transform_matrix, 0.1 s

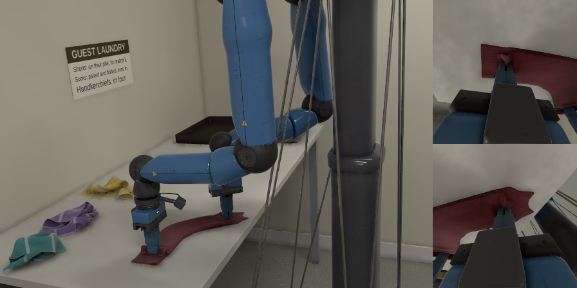R 271 -42 20, 0 0 -100, -76 -65 0, 4. L 369 213 21, 0 0 -100, 9 -100 0, 3. Base. Camera -318 1105 601, 45 -85 -27, -89 -45 -8
right matrix: 0.650 -0.760 0.001 0.271 -0.760 -0.650 -0.002 -0.042 0.002 0.000 -1.000 0.020; gripper: 0.004
left matrix: 0.996 0.093 -0.001 0.369 0.093 -0.996 -0.001 0.213 -0.001 0.000 -1.000 0.021; gripper: 0.003
base: 0.000 0.000 0.000

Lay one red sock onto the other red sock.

right matrix: 0.652 -0.758 0.001 0.271 -0.758 -0.652 -0.002 -0.042 0.002 0.001 -1.000 0.020; gripper: 0.019
left matrix: 0.996 0.093 -0.002 0.370 0.093 -0.996 -0.001 0.213 -0.002 0.001 -1.000 0.020; gripper: 0.018
